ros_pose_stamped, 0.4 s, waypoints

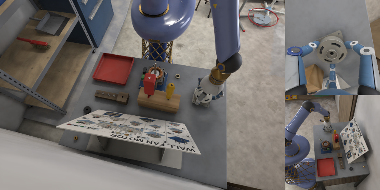R 446 326 39, 1 1 -100, 88 48 1, 72, tips 0 -45 146, 37 21 146, -38 22 146. Base. Camera 800 142 688, -41 -14 -90, -23 97 -5
pose: {position: {x: 0.4464, y: 0.3263, z: 0.0387}, orientation: {x: 0.510, y: 0.860, z: 0.005, w: 0.002}}
gripper: {position: 0.0719}
thumb: {thumb_x: 0.0000, thumb_y: -0.0453, thumb_z: 0.1463}
index: {index_x: 0.0366, index_y: 0.0213, index_z: 0.1461}
middle: {middle_x: -0.0382, middle_y: 0.0223, middle_z: 0.1463}
base: {forward: 0.0000, left: 0.0000, turn_left: 0.000}

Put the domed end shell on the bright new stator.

pose: {position: {x: 0.4241, y: 0.2126, z: 0.1444}, orientation: {x: 0.473, y: 0.881, z: 0.004, w: -0.001}}
gripper: {position: 0.0571}
thumb: {thumb_x: 0.0000, thumb_y: -0.0289, thumb_z: 0.1432}
index: {index_x: 0.0170, index_y: 0.0097, index_z: 0.1405}
middle: {middle_x: -0.0174, middle_y: 0.0100, middle_z: 0.1407}
base: {forward: -0.0001, left: 0.0000, turn_left: 0.000}
